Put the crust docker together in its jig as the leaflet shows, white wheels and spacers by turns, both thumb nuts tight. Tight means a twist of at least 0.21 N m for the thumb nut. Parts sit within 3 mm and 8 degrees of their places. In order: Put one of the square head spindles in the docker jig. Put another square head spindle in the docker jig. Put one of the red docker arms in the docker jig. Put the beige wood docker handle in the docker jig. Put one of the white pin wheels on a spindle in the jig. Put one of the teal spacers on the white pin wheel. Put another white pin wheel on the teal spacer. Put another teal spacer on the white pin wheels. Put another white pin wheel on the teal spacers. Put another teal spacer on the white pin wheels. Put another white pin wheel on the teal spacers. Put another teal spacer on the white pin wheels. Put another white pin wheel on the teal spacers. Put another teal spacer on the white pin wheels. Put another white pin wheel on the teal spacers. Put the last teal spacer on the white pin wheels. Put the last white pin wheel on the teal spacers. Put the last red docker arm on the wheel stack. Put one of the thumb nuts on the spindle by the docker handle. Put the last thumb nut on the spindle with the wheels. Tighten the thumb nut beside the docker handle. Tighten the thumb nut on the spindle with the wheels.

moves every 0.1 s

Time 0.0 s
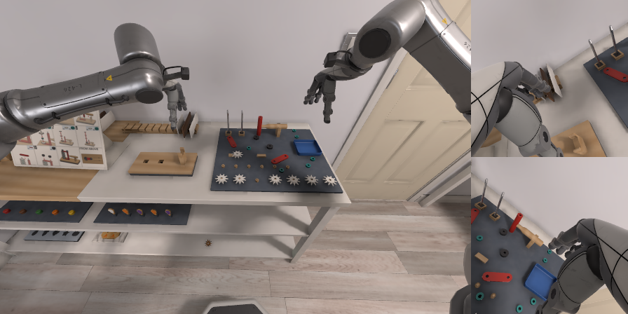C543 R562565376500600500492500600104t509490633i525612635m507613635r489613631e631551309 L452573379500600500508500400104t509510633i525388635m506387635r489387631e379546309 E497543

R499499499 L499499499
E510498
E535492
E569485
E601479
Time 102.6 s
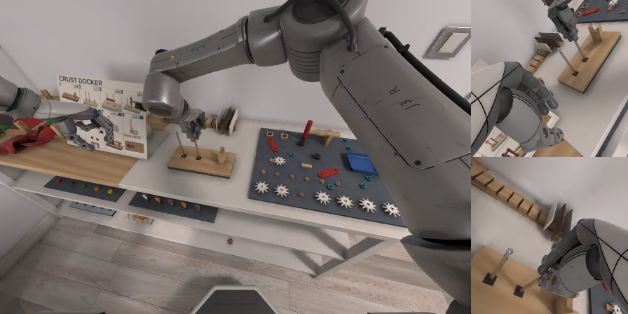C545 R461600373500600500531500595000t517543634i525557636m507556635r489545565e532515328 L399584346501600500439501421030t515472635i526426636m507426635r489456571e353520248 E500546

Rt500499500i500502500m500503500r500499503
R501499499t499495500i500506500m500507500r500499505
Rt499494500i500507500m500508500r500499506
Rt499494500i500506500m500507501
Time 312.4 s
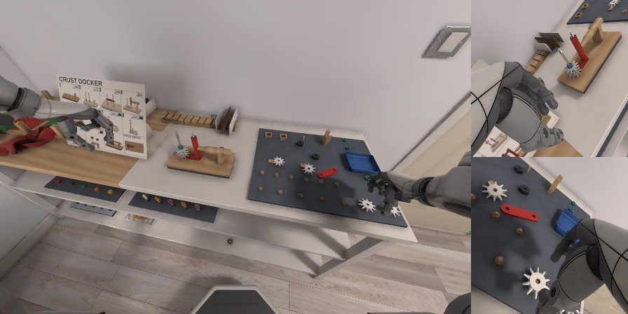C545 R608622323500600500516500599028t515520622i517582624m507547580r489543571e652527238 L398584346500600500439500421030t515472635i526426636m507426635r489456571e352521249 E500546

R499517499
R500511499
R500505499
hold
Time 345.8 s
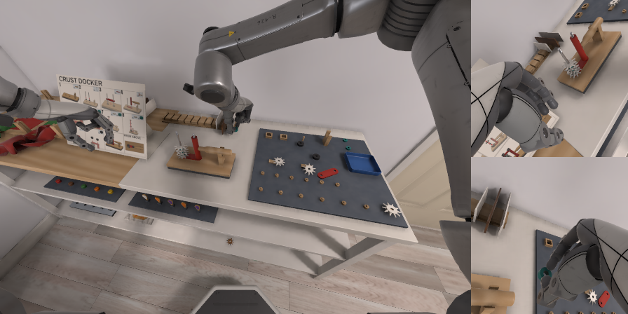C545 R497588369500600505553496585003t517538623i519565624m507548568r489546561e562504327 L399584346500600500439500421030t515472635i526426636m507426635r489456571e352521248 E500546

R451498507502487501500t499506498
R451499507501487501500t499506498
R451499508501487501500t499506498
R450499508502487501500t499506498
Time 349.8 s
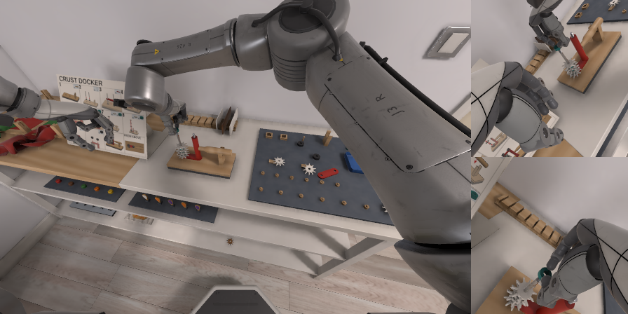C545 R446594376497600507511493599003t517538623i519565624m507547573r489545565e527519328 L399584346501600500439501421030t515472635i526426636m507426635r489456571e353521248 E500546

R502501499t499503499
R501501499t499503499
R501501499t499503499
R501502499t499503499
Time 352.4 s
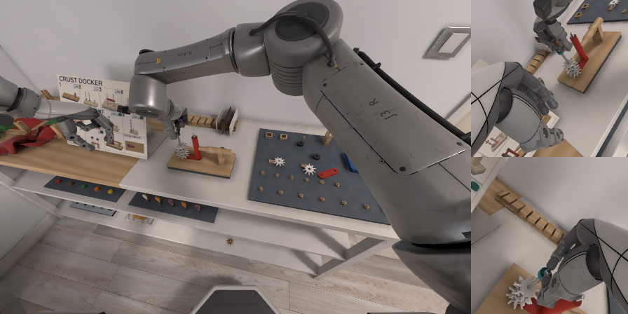C545 R446599376497600507511493599003t517538623i519565624m507547573r489545565e527521328 L399584346501600500439501421030t515472635i526426636m507426635r489456571e353521248 E500546

Rt500499500i500499500
Ri500501500
Rt500499500
Rt500497500i500503500m500500502r500500501
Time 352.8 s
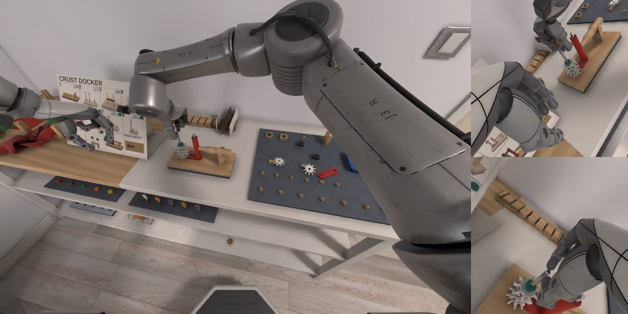C545 R446599376497600507511493599004t517537622i519566624m507547573r489545565e527521328 L399584346501600500439501421030t515472635i526426636m507426635r489456571e353521248 E500546

Rt499494500i499506500r500499504
Rt499491500i499509500m500500502r500499505
Rt498489500i498511500m500500505
Rt498489500i498511500r500500502
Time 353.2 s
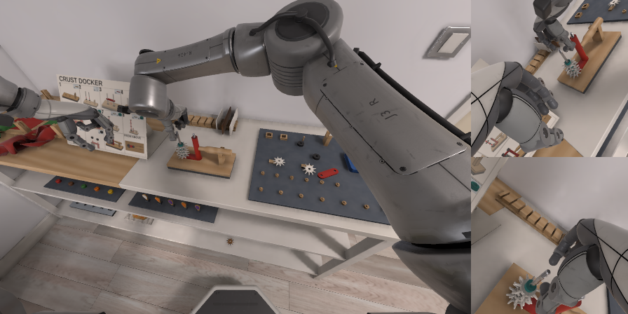C545 R446599376497600507511493599019t516526622i517576624m507547578r489544570e527521328 L399584346501600500439501421030t515472635i526426636m507426635r489456571e353521248 E500546

Rt499491500r500500501
Rr500500501
Ri500501500m500500501
hold
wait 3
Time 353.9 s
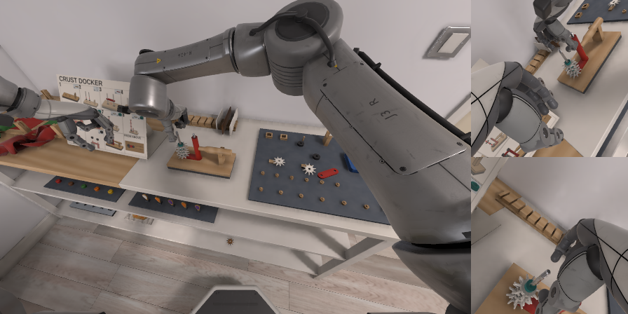C545 R446599376497600507511493599029t515519622i516582624m507547580r489544571e527521328 L399584346501600500439501421030t515472635i526426636m507426635r489456571e353521248 E500546

R501494499
R501488498
R501480498
R503474498
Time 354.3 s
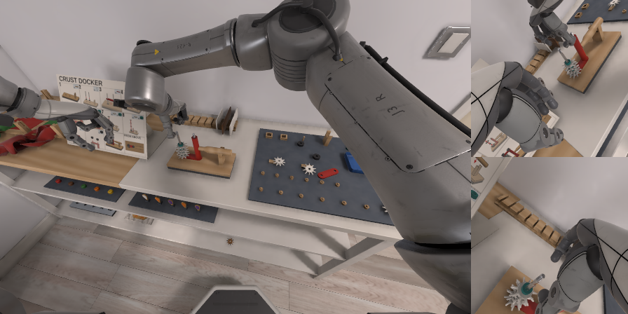C545 R446593376497600508511493599029t515519622i516582624m507547580r489544571e527519328 L399584346501600500439500421030t515472635i526426636m507426635r489456571e353521248 E500546

R512471496
R523472492
R537483487499502500500
R547495483499503500500e537482501
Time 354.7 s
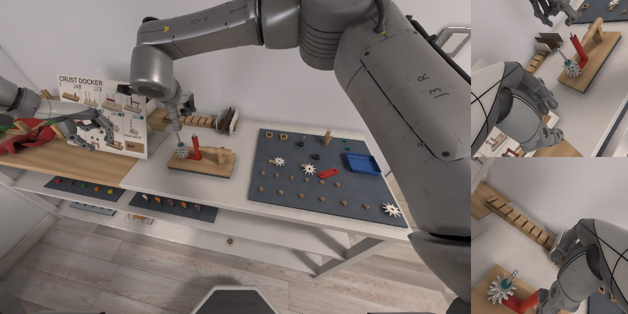C545 R457585372496600507513493599029t515519622i516582624m507547580r489544571e537510328 L399584346501600500439501421030t515472635i526426636m507426635r489456571e353521248 E500546

R551503482499503500500
R552504482
R552504482498502499500
R552504482498503499500
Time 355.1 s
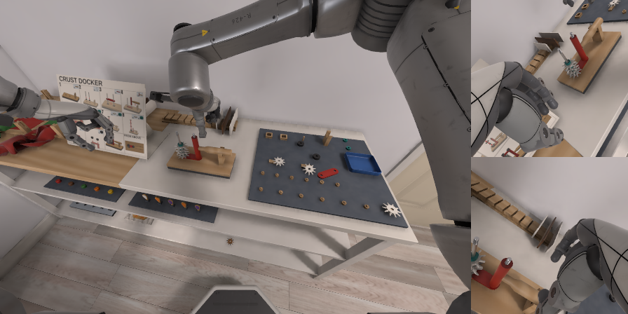C545 R478586365496600507516494599029t515519622i516582624m507547580r489544571e555504327 L399584346501600500439501421030t515472635i526426636m507426635r489456571e352521248 E500546

R552504482498503499500
R553504483498503499500
R553504483498503499500
R553504482499503499500e540494489
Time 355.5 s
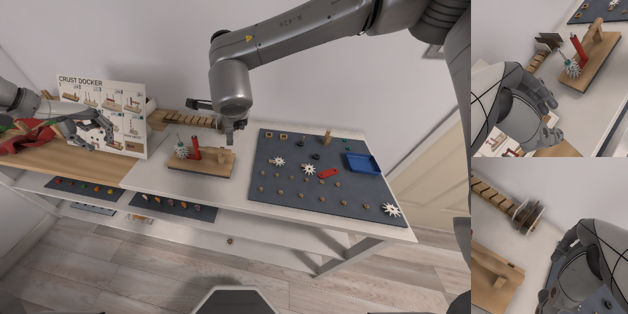C545 R500588359496600506520495598029t515519622i516582624m507547580r489544571e573501325 L399584346501600500439501421030t515472635i526426636m507426635r489456571e352521248 E500546

R552504482499503499500
R552504482499503499500
R552505482498503499500
R552505482
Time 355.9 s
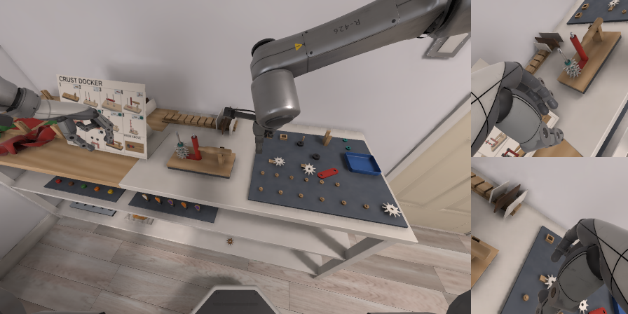C545 R521590352497600505523496597029t515519622i516582624m507547580r489544571e591500319 L399584346501600500439501421030t515472635i526426636m507426635r489456571e352521248 E500546

R551505482499502499500
R551504482499503499500e541501475
R551504483499503499500
R552504483498503499500
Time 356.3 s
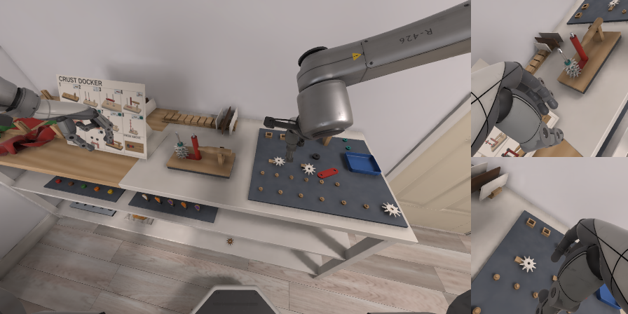C545 R542591345498600504527496596029t515519622i516582624m507547580r489544571e610500308 L399584346501600500439501421030t515472635i526426636m507426635r489456571e352521248 E500546

R553504483498503499500
R553503483499503499500
R551504482499503499500e541510455
R550504482499503499500
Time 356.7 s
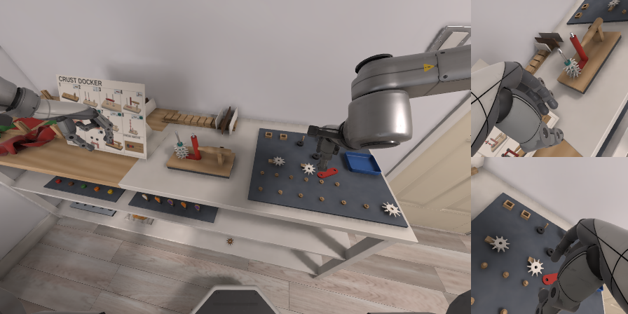C545 R563593339498600503530498595029t515519622i516582624m507547580r489544571e629505291 L398584346501600500439501421030t515472635i526426636m507426635r489456571e352521248 E500546

R550503483
R551503483499502499500
R551503483499503499500
R551504482499503500500
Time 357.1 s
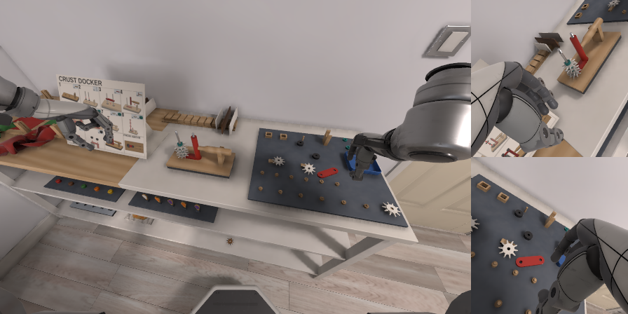C545 R584594332499600502534499594029t515519622i516582624m507547580r489544571e645513266 L398584346501600500439501421030t515472635i526426636m507426635r489456571e352521248 E500546

R551504482500503500500
R551503483500503499500
R551504483499503499500
R550506483499503499500
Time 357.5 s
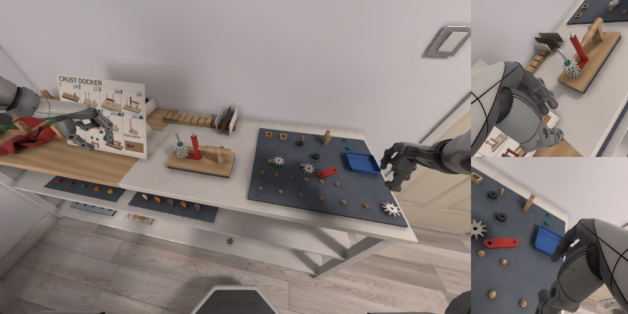C545 R606596326499600501537499593029t515519622i516582624m507547580r489544571e652525239 L398584346501600500439501421030t515472635i526426636m507426635r489456571e352521248 E500546

R548512483499503500500e499523451
R544520484499503500500
R536532487
R526540490500501499500e499504490
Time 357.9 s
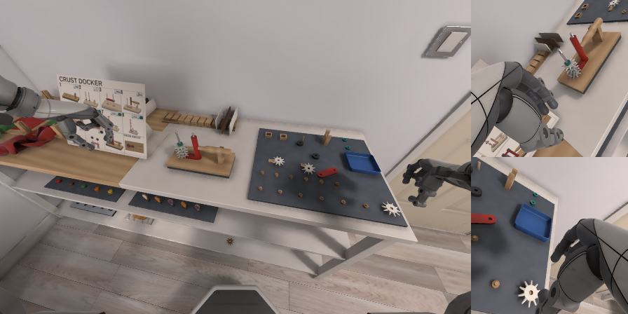C545 R623607320499600500540501592029t515519622i516582624m507547580r489544571e651532222 L398584346501600500439501421030t515472635i526426636m507426635r489456571e352521249 E500546

R514541494
R505537497e502489518
R501531498
R499524499e502488523
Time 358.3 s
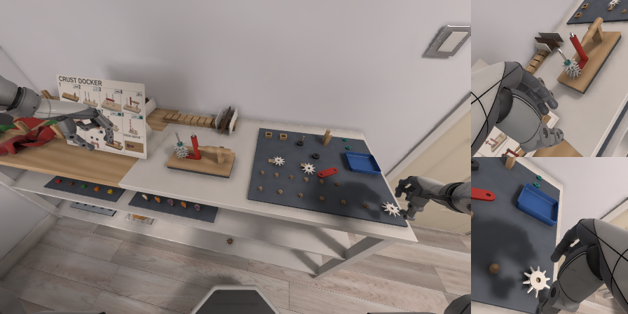C545 R625622319500600500540500592029t515519622i516582624m507547580r489544571e651530227 L398584346500600500439500421030t515472635i526426636m507426635r489456571e352521249 E500546

R499516499
R500511499
hold
hold
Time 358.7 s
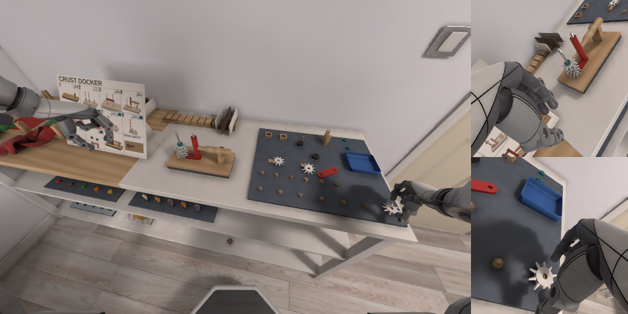C545 R625626319500600500540500592029t515519622i516582624m507547580r489544571e652528232 L398584346500600500439500421030t515472635i526426636m507426635r489456571e352521249 E500546

hold
hold
R500500500
R499500500
hold
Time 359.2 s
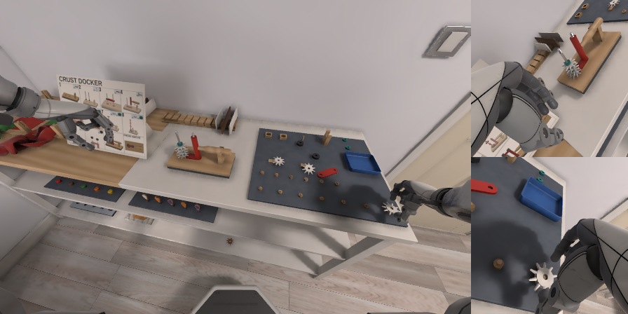C545 R625626319500600500540500592029t515519622i516582624m507547580r489544571e652528232 L398584346500600500439500421030t515472635i526426636m507426635r489456571e352521249 E500546

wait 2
R500500499
R500501499
R500503500
R500504500
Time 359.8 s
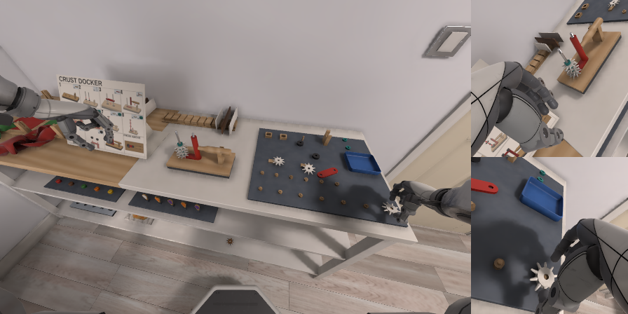C545 R625627320500600500540500592029t515519622i516582624m507547580r489544571e652527233 L398584346500600500439500421030t515472635i526426636m507426635r489456571e352521249 E500546

R500505499
R500505499e500496509
R500505499
R500504499
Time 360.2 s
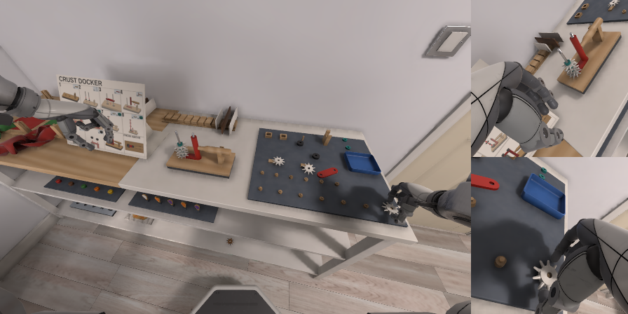C545 R625629319500600500540500592029t515519622i516582624m507547580r489544571e652526236 L398584346500600500439500421030t515472635i526426636m507426635r489456571e352521249 E500546

R501502500
hold
R500500499
hold
hold
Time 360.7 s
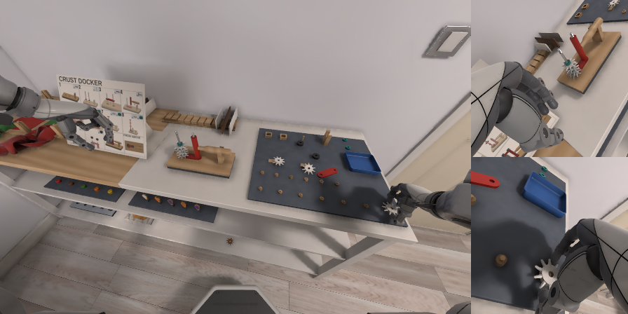C545 R625630320500600500540500592029t515519622i516582624m507547580r489544571e652526237 L398584346500600500439500421030t515472635i526426636m507426635r489456571e352521249 E500546

Rt501504500i501496500
Rt501505500i501495500
Rt501505500i501495500
Rt501504500i500495500
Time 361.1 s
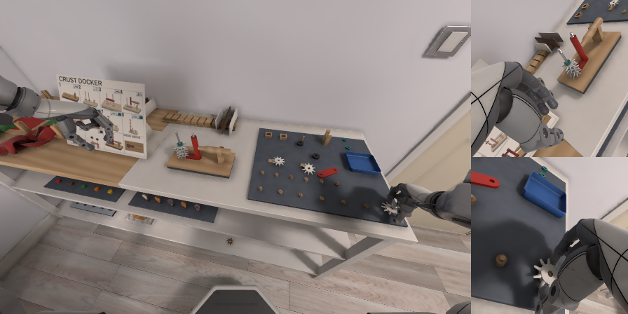C545 R625630320500600500540500592023t515524622i517577624m507547580r489544571e652526237 L398584346500600500439500421030t515472635i526426636m507426635r489456571e352521249 E500546

Rt501504500i500495500
Rt501504500i501495500
Rt501505500i501494500
R500500499t501505500i501494500
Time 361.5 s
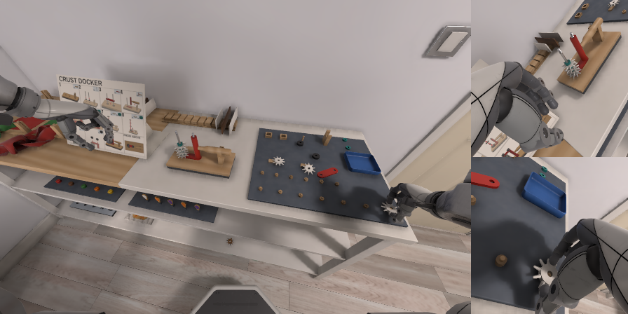C545 R625630320500600500540500592019t515525623i518574624m507547580r489544571e652526237 L398584346500600500439500421030t515472635i526426636m507426635r489456571e352521249 E500546

Rt501506499i500494499
Ri501493499
Rt501506499
Ri501493499
R500500499i501492499
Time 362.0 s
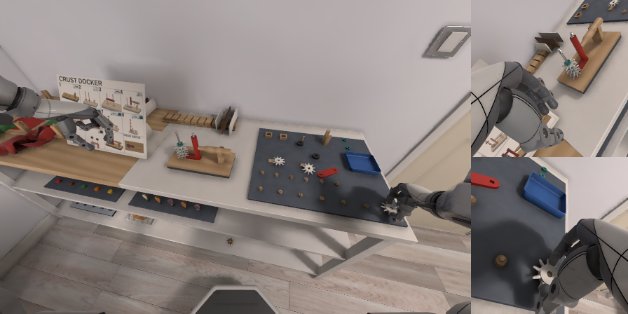C545 R625630320500600500540500592018t516526623i518573625m507547580r489544571e652526237 L398584346500600500439500421030t515472635i526426636m507426635r489456571e352521249 E500546

R500499499
Ri501491498
R500499499t501506500i501491498
R500498499i501491498
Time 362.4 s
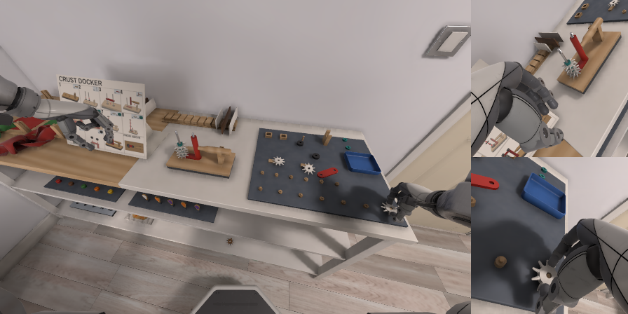C545 R625629320500600500540500592017t516527623i518571626m507547580r489544571e652526237 L398584346500600500439500421030t515472635i526426636m507426635r489456571e352521249 E500546

R500497498i501491498
R500497498t501508499i501491498
R501497499i501491498
R500496499t501509499i501490498
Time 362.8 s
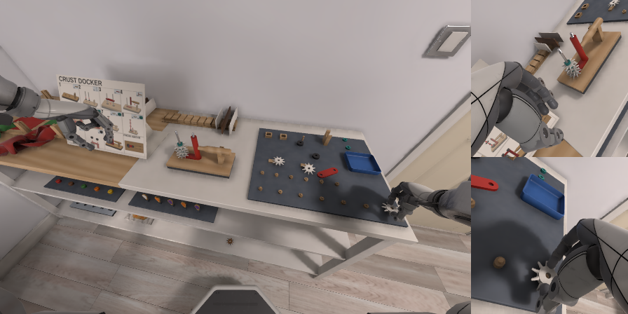C545 R625628320500600500540500592015t516527624i518569627m507547580r489544571e652526235 L398584346500600500439500421030t515472635i526426636m507426635r489456571e352521249 E500546

R500496499t502509498
R500495499t502510498i502489497
R500494500t502511498i502488497
R500494499
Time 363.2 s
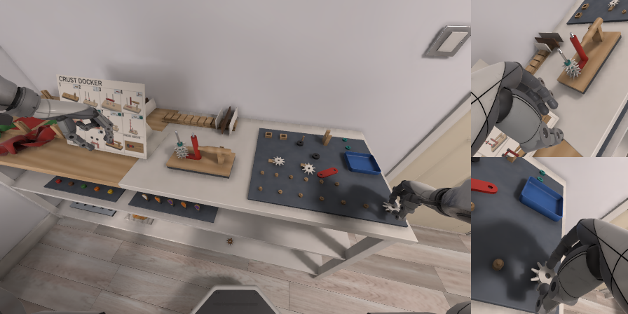C545 R625626320500600500540500592014t516528625i518569628m507547580r489544571e652526234 L398584346500600500439500421030t515472635i526426636m507426635r489456571e352521249 E500546

R500496499i502487496
Rt502512497
hold
Rt502513497
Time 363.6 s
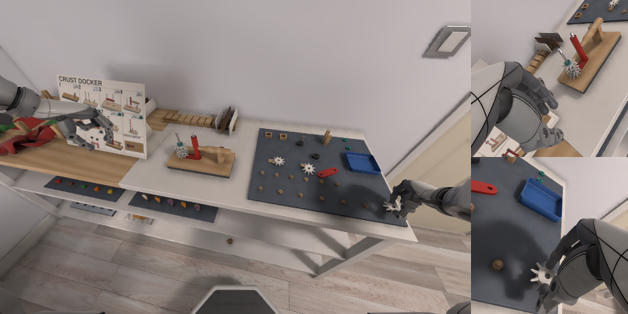C545 R625626320500600500540500592014t516528625i518568628m507547580r489544571e652526233 L398584346500600500439500421030t515472635i526426636m507426635r489456571e352521249 E500546

R500499499
R500497499
R499494499t502514497
R497490500
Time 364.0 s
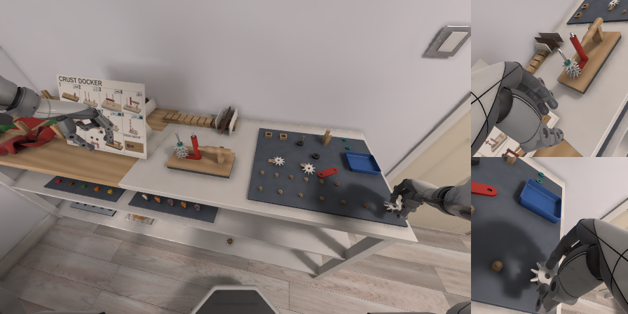C545 R625625320500600500540500592014t516528626i518568628m507547580r489544571e651526232 L398584346500600500439500421030t515472635i526426636m507426635r489456571e352521249 E500546

R496484501t503515497i501490496
R494478501t503516496
R493472501
R491466502t503516496
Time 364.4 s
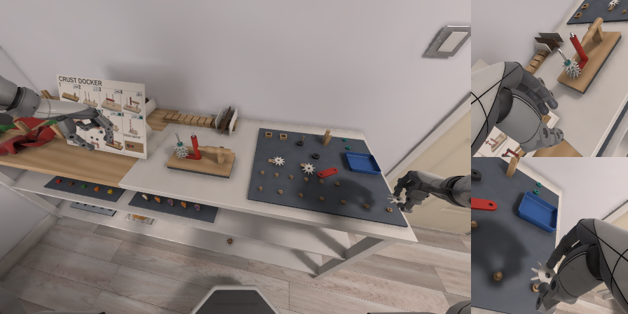C545 R623615320500600500540500592013t516530626i518570629m507547580r489544571e651526228 L398584346500600500439500421030t515472635i526426636m507426635r489456571e352521249 E500546

R487461504t503516496i501490495
R481459506t503516496
R475459508t502513495i502487494
R468461510t503516494i503483493m500500498r500500498
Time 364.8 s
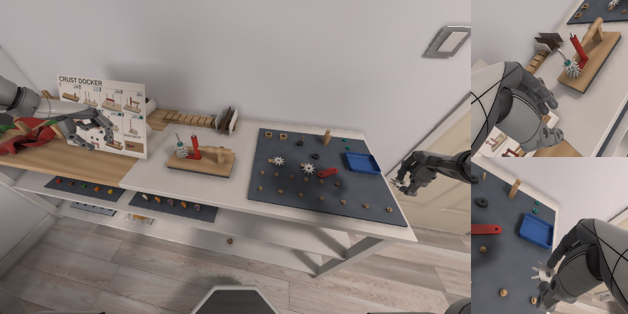C545 R614598324500600500540500591012t516531626i517571628m507547580r489544571e651525228 L398584346500600500439500421030t515472635i526426636m507426635r489456571e352521249 E500546

R462467512t503519492i504480491m500500496r500500497
R457476514500499501500t503520492i503480491r500500497
R453485516501498501500t503520493m500500497r500500497
R452491516501498501500t503520493m500500497r500500497e494483560
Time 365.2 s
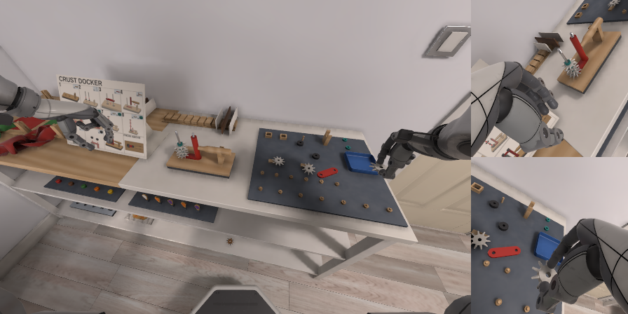C545 R595589329499600501539499592012t516531626i517570628m507547576r489544567e651522245 L398584346500600500439500421030t515472635i526426636m507426635r489456571e352521249 E500546

R451496516t503520493m500500497r500500497
R451498515500498501500
R450500515500498501500t503520493m500500497r500501497e476484565
R450499515501498501500
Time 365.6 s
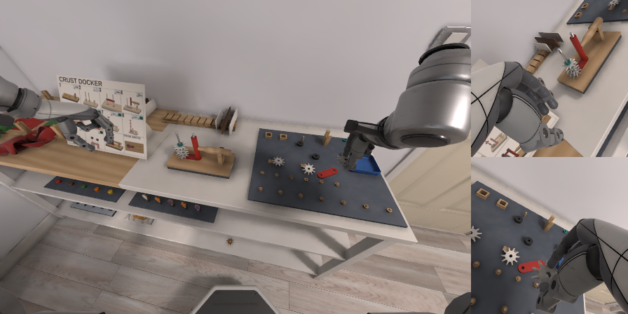C545 R575589336499600501537500593012t516531626i517570628m507547572r489544564e644514272 L398584346500600500439500421030t515472635i526426636m507426635r489456571e352521248 E500546

R451498515t503520493m500500497r500501497
R451499516501499501500t503520493m500500497r500501498
R451499516501498501500e460490554
R452499516
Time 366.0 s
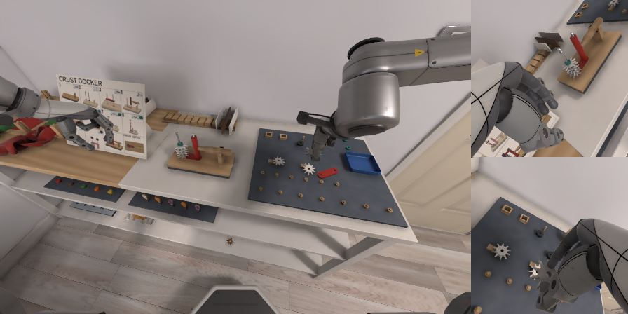C545 R554588343498600502535499594011t516531626i517569627m507547569r489545561e628509296 L398584346500600500439500421030t515472635i526426636m507426635r489456571e352521248 E500546

R451498515501499501500t503519493m500501498r500501499
R451499515501499502500
R452498516501498502500e455497535
R453499516501498501500
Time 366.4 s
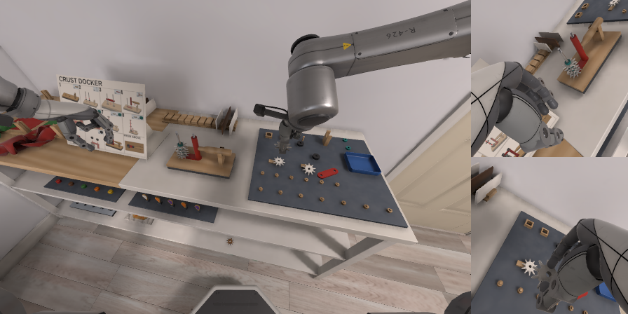C545 R533588349497600502534499594012t516531625i517570627m507548567r489546560e610508313 L398584346500600500439500421030t515472635i526426636m507426635r489456571e352521248 E500546

R452499515
R451500515501499501500
R451499516502498502500
R452499516
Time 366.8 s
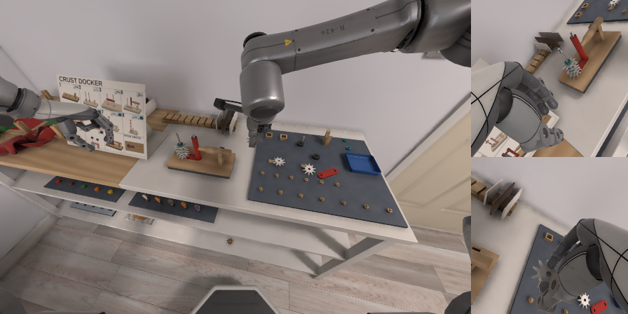C545 R512588356496600503532498595012t516531625i517570627m507548567r489546560e590508324 L399585346500600500439500421030t515472635i526426636m507426635r489456571e352521248 E500546

R453499515
R453498515501498501500e454504513
R452498516
R452499516502498502500
